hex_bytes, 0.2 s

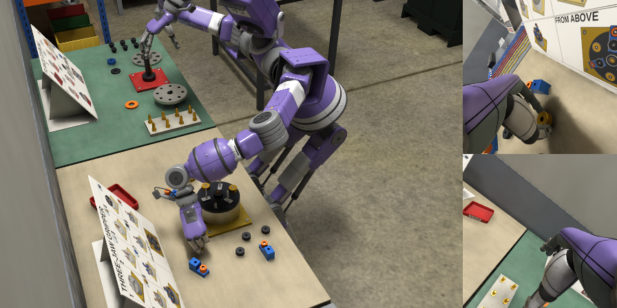R -266 880 1647, 0 100 0, -90 0 -43, 96, tips 15 -12 123, 21 106 124, 4 106 125, -13 107 122. L -121 1191 1015, 24 97 5, -20 0 98, 11, tips 18 -28 124, 17 -64 126, 7 -45 62, -10 -43 56. Base. Camera 1211, -1 64 77, 100 2 0

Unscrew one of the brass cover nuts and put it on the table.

8008008008008008000008008008008008008008008008008008008007F682C80C800800800E237F38A88277FC74B833800800800800800800800800800
